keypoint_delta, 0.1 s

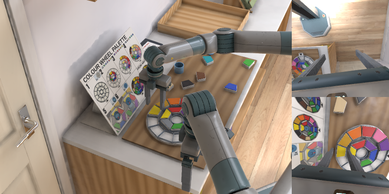R 8 1229 1270, 0 100 1, 88 1 -48, 57. L 114 969 723, 0 100 0, -38 0 -93, 128. Base. Camera 1302, -2 68 73, 100 3 0

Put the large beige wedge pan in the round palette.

R521499574509501501495499495 L500500500 B500500500
